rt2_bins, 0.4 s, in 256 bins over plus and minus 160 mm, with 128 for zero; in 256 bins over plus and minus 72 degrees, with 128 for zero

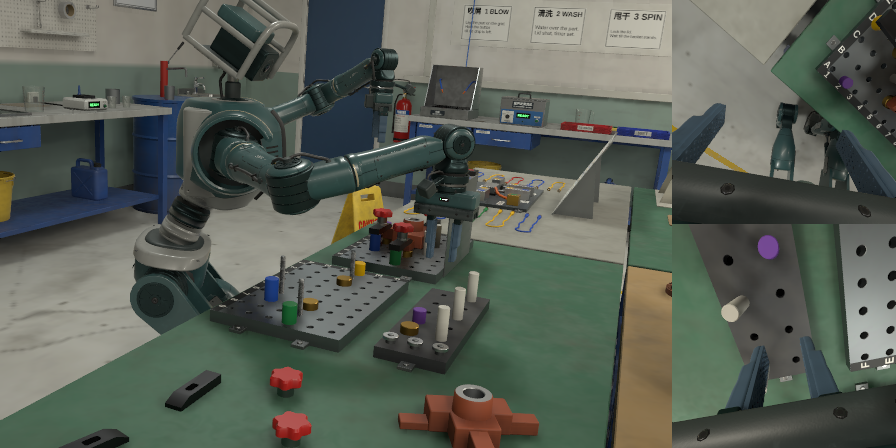R 456 -477 126, -1 0 -100, -88 48 1, 32. L 425 225 263, 0 0 -100, 0 -100 0, 110. Base. Camera 139 -1678 467, 9 97 -24, 99 -8 7

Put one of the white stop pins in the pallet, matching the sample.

0 178 155 117 128 128 128 180 128 128 128 128 128 128 0 128 128 128
